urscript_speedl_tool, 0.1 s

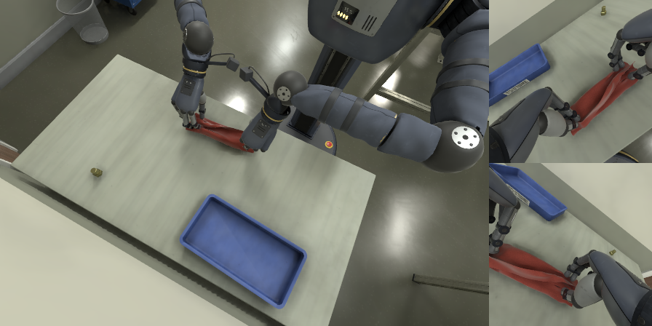R -109 616 375, 7 100 -6, -42 -3 -91, 20, tips 15 29 124, 24 64 125, 6 64 126, -10 40 66, -21 39 60. L 44 617 319, -2 95 32, 55 -26 80, 0, tips 15 -39 126, 25 -46 124, 6 -49 127, -10 -43 56, -22 -42 51. Camera 1536, 4 93 36, 100 -5 0

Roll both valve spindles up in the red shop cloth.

speedl(in_tool([-0.004, 0.001, 0.003, 0.00, 0.00, 0.00]), a=5) # right
rq_move(202) # right
set_thumb([0.000, 0.000, 0.000]) # right
set_index([0.000, 0.000, 0.000]) # right
set_middle([0.000, 0.000, 0.000]) # right
set_ring([0.000, 0.000, 0.000]) # right
set_little([0.000, 0.000, 0.000]) # right
speedl(in_tool([0.000, 0.000, 0.000, 0.00, 0.00, 0.00]), a=5) # left
rq_move(255) # left
set_thumb([0.000, 0.000, 0.000]) # left
set_index([0.000, 0.000, 0.000]) # left
set_middle([0.000, 0.000, 0.000]) # left
set_ring([0.000, 0.000, 0.000]) # left
set_little([0.000, 0.000, 0.000]) # left
